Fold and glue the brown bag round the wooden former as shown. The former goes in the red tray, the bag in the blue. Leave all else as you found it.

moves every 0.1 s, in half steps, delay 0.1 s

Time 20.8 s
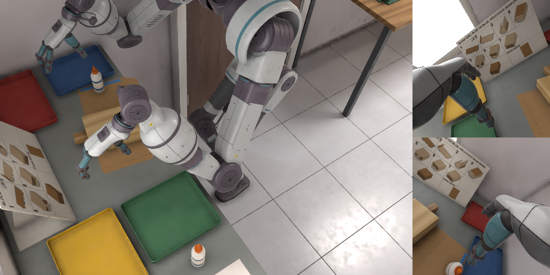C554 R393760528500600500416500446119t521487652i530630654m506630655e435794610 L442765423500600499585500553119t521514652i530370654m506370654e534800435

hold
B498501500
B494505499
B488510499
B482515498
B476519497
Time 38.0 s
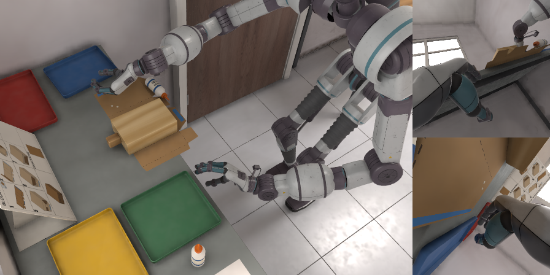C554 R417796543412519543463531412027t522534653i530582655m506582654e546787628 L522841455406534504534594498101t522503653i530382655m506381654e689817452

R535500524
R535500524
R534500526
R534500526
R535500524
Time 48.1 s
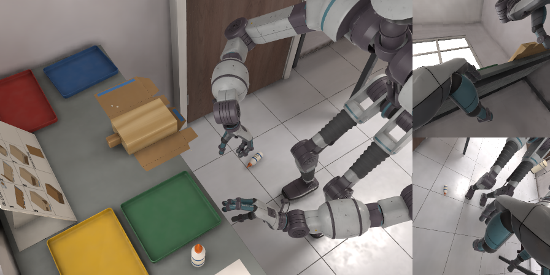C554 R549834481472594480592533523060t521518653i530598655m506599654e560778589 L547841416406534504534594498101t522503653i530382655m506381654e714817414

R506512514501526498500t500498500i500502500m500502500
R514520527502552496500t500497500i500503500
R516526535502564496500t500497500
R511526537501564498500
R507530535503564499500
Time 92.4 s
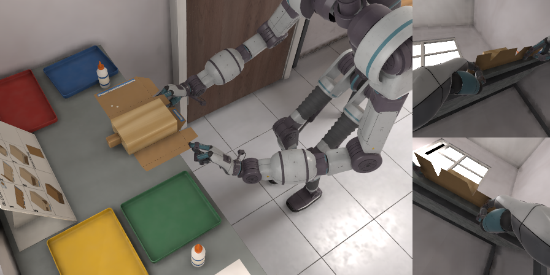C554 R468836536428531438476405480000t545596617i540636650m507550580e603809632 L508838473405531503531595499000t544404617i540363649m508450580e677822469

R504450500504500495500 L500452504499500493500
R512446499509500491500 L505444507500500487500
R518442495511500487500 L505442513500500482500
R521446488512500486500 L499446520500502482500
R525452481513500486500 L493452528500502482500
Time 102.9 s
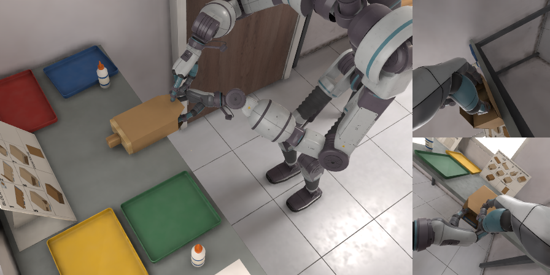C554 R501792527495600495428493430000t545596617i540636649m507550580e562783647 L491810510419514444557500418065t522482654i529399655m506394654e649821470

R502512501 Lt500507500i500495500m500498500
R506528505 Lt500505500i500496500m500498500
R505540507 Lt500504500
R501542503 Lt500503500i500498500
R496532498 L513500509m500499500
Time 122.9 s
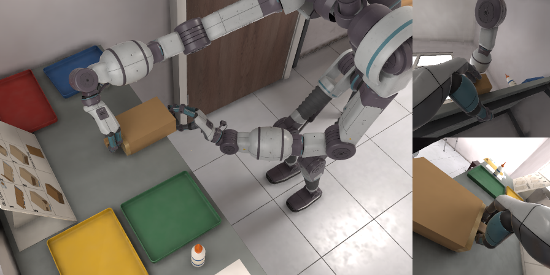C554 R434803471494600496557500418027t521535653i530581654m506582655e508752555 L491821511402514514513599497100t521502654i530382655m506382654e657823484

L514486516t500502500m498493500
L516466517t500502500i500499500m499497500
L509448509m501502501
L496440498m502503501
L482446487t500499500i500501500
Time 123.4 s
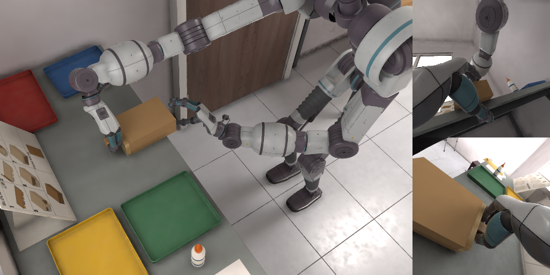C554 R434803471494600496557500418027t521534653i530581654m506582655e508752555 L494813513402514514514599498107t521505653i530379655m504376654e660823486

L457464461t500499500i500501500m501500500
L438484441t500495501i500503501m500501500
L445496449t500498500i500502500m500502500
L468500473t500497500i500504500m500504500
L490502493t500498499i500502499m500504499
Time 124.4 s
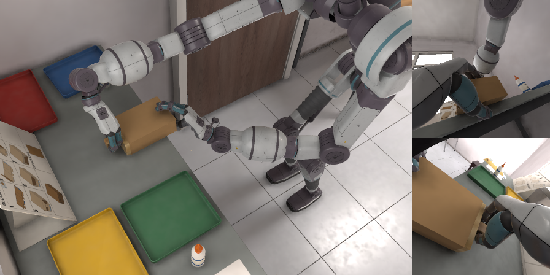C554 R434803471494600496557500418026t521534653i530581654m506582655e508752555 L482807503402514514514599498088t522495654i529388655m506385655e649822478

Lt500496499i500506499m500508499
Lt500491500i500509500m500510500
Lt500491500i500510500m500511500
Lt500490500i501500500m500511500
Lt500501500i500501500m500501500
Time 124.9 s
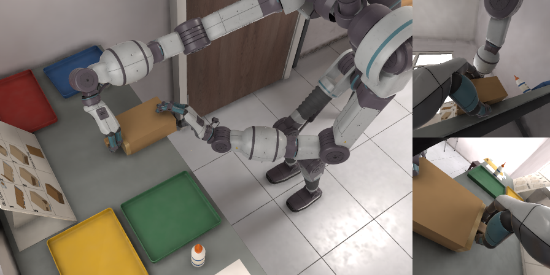C554 R434803471494600496557500418026t521534653i530581654m506582655e508752555 L482806503402514514514599498070t522486654i530395655m506396655e649822478

Lt500496500i500505500m500501500
Lt500489499i500510500m500504499
Lt501484499i500512500m500506499
Lt501483498i500514499m500509499
Li500515499m500510499
hold
hold
Lt501483498
L502504501
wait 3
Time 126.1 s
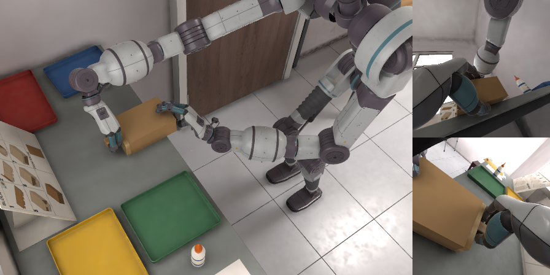C554 R434803471494600496557500418026t521534653i530581654m506582655e508752555 L482806503402514514513599498067t522484653i530397655m506396655e649822478

L506504505
L510504507
R498502499 L513502511
L516502512
R496500498 L520504514
R496500498 L520504514
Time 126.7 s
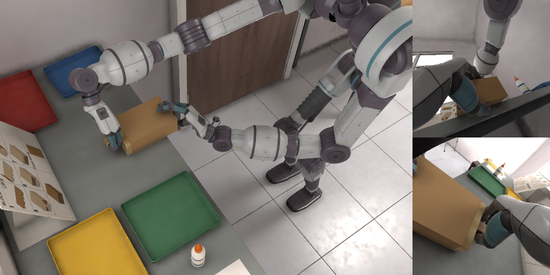C554 R434804471494600496557500418026t522534653i530581654m506581655e508752555 L484806504402514514514599498067t521484653i530397655m505396655e651822480

hold
hold
hold
R496502498 L514504512
R495502496 L528504520
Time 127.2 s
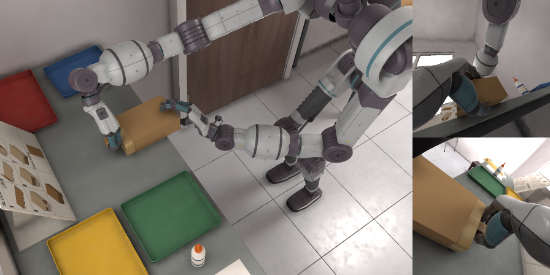C554 R434804471494600496557500418026t523534653i530581654m506581655e508751555 L486806506402514514513599498067t521484653i530397655m505396655e653823481

R492500494 L546504534
R490500493t501518495i499489497m501492497 L560504545
R489502490 L572504553
R487500489 L579504557
R487500489 L579504557
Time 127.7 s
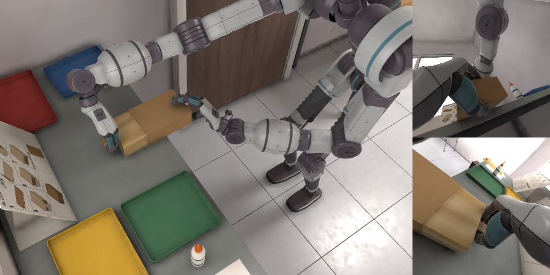C554 R432804469494600496557500418026t522534653i530581654m507581655e508749552 L498806515402514514514599498067t521485653i530397655m505396655e663823486

R487500491 L577504556
R487500489 L574504554
R487500489 L569504550
R491500491 L558502542
R492500494t500514497i500491498m500494498 L543500530
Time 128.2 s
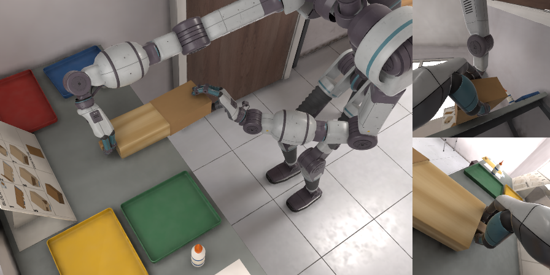C554 R429804467494600496557500418026t523534653i529581654m507581654e507744545 L517806527402514514513599498067t521485653i530398655m506397655e682822495

R494500495t500505499i500497499m500498499 L526486519
R495498496t500499500i500501500m500501500 L513476511
R498496499 L505480504
R498492499t500499500i500501500m500501500
R500480500i500501500m500501500
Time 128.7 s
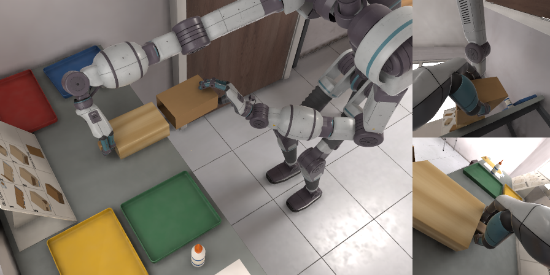C554 R428803467494600496557500418030t523532653i530583655m507583655e507741543 L522803531402514514514599498067t522485653i530398655m506397655e688821498

R501464498t500497500i500503500m500503500
R500446500t499493500i500506500m500507500
R502438501t498490500i500509500m500510500
R518446513499500502500t498489500i500511500m499511500
R536464527500500504500t499489500i500511500m499511500e499552584
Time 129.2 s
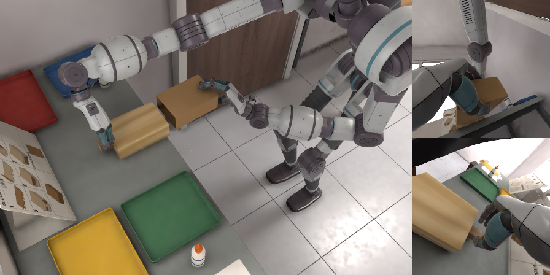C554 R429791467494600496557501418046t522524653i530591655m507591655e506740546 L522803531402514514514599498067t522485653i530398655m506397655e688821498

R550476540501500507500t500489500i500511500m499511500e504564600 L500500500
R556478545500500509500t500489500i500511500m500511500e509558600
R563484549498500508500t500489500i500512500m500511500
R567496550499500506500t500488500i500512500m500511500
R567504550500500504500t500488500i500511500m500511500
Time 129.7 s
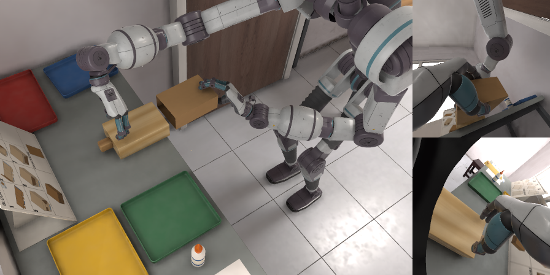C554 R444785478484599497557506418084t521506654i530611655m506610655e509757575 L522803531402514514514599498067t522485653i530398655m506397655e688821497

R562508550500500504500t500488500i500511500m500511500
R552508543500498504500t500489499m500511499
R532506527t500490499i500510500m500512500
Rt500491499i500508499m500510500
R501502498501500498500i500507499
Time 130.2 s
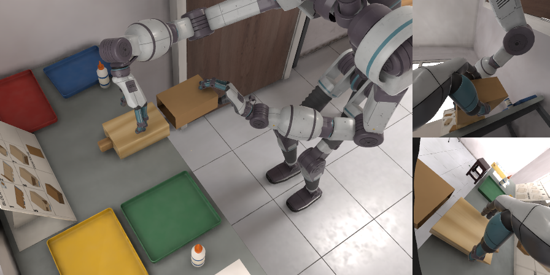C554 R455786487480598497557509418115t521490653i530625654m506626655e513764588 L522803531402514514514599498067t522485653i530398655m506397655e688821497

hold
hold
hold
hold
R499498502
hold
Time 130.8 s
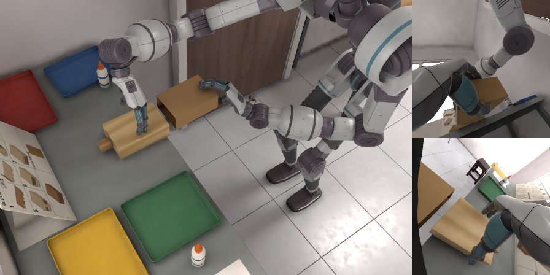C554 R455787487481598497557509418119t521486652i530629654m506630655e513764588 L522803531402514514514599498067t522485653i530398655m506397655e688821498

hold
hold
Ri500502500
Rt500494498i500509496m500504498
Rt499484492i500517491m500514491
Rt501475485i500526482m500519487
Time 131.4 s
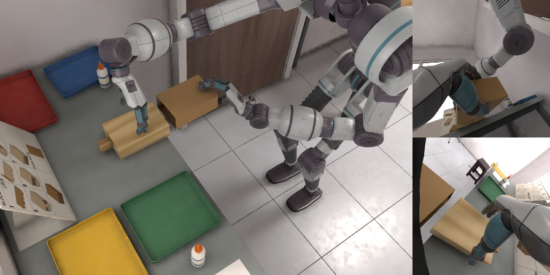C554 R455786487481598497557509418119t521485651i530631653m506631654e513764588 L522803531402514514514599498067t522485653i530398655m506397655e688821498

Rt500476482i500522482m500528480
Rt501485486i500513488m500518485
Rt499492492i500507493m500511490
Rt498497496i500503496
Rt500499498
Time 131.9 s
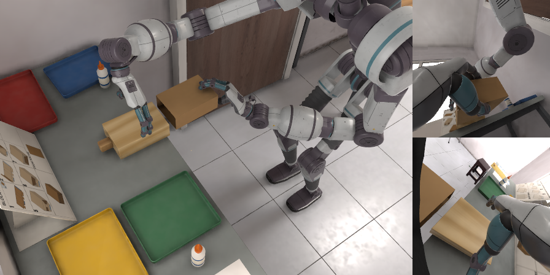C554 R455786487481598497557509418119t522456632i530658633m505659633e513764588 L522803531402514514514599498067t522485653i530398655m506397655e688821498

R500508500t500503501i500497502m500497503
R504524500500502500500t501502501m500498501
R506538501500504500500t500501500i500499501
R507544504500506500500t500501500i500499500m500499500
R505544503t500504503i500498502m500498502
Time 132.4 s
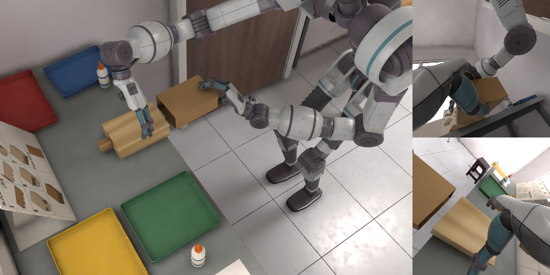C554 R455790487481598498556509417119t521457631i530657633m505658633e515766589 L522803531402514514514599498067t522485653i530398655m506397655e688821498

R504544502t500501501i500500501m500500501
R502538501t500503503i500497503m500497503
R500522500t500503504i500499500m500499500
Rt500508505i500494503m500496501
Rt501501501i500498502m500498502
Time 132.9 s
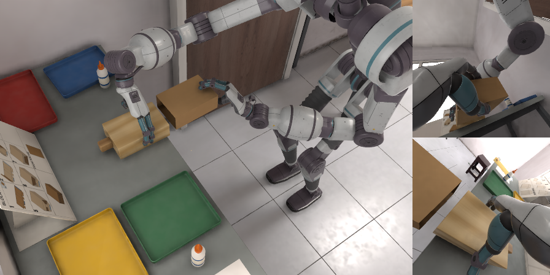C554 R456800487481598498554509416119t521462635i530655635m505656635e517770590 L522803531402514514514599498067t522485653i530398655m506397655e688821498

Rt500503503i500495505m500495505
Rt500505505i500494507m500493508
Rt500509507i500490508m500490509
Rt500509507i500489509m500489509
Rt500507504i500498501m500488508
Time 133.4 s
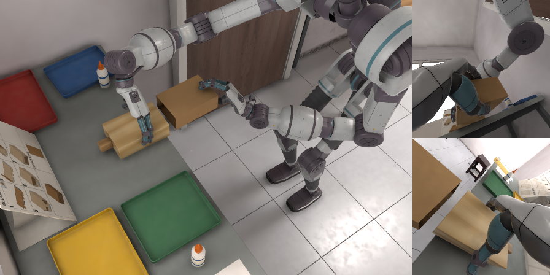C554 R456800487481598498554509416119t521469641i530648642m505648643e517770590 L522803531402514514514599498067t522485653i530398655m506397655e688821498

Rt500504502i500500499m500488507
Rt500502501m500499500
Rt500503502
Rt500506504
Rt500508505 Lt502481498i499512498m501507499
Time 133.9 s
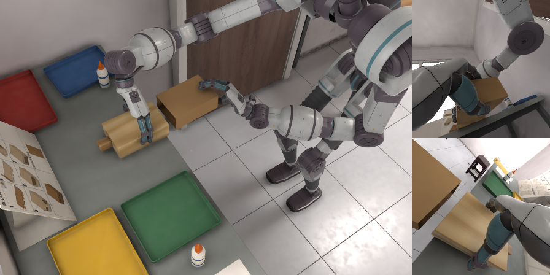C554 R456800487481598498554509416119t521477647i530646643m505641649e517770590 L522803531402514514514599498067t522485653i530398655m506397655e688821498

Rt500508504
hold
Rt500508502i500497502m500496501
Rt500517504i500491504m500493502
Rt501526505i500486505m500489502
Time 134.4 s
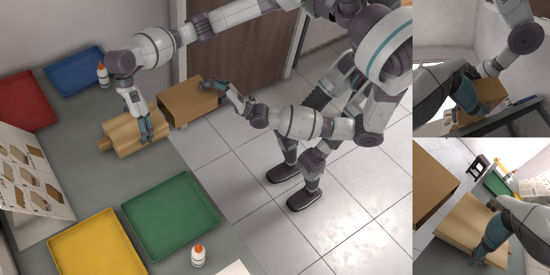C554 R456800487481598498554509416119t521483651i530646643m505642648e517770590 L522803531402514514514599498067t522485653i529398654m506397655e688821498

Rt500526505m500489502
Rm500489502
Rt500524505
hold
Rm500489502
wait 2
R501496498
R501492498
R501490498 Lt500481498
hold
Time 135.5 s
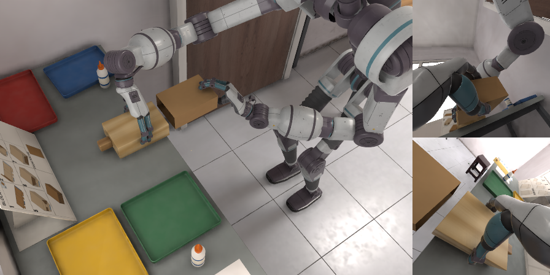C554 R456800487481598498554509416119t522486651i530642644m505641648e517770590 L522803531402514514514599498067t522485653i529398654m506397655e688821498

hold
hold
hold
R502490501
R502486501
R502486501
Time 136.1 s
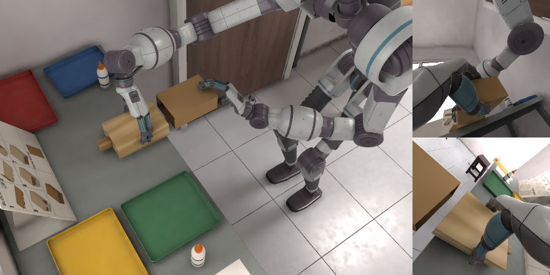C554 R456799487481598498554509416119t522487651i530642644m505641648e517769590 L522803531402514514514599498067t522485653i529398654m506397655e688821498

Rt499523505i499491504m500488503
R502490501
hold
hold
hold
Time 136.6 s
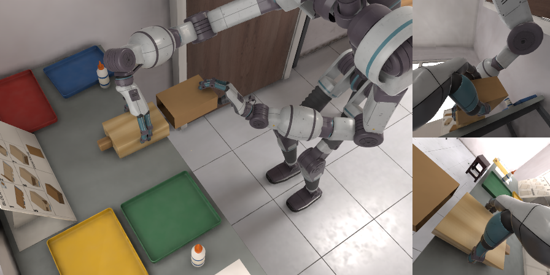C554 R456797487481598498554509416119t522488652i530641645m505641649e517769590 L522803531402514514514599498067t522485653i529398654m506397655e688821498

R500488500
R500478500
R500462500t498521504i500491503m501488502
R502456501
R499472502t501509501i500496501m500498500
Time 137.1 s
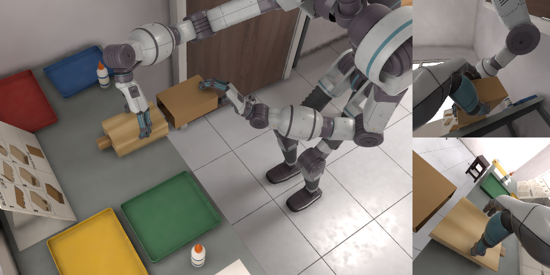C554 R456792487480598498554510417106t520506656i529634648m506631651e516767590 L522803531402514514514599498067t522485653i529398654m506397655e688821498

R499494502t501505500
R500506500t501474494i500512496m500507500
Rt500475496i501509499m500503503
Rt500481497i501503502m500498504
Ri500493506m500496503
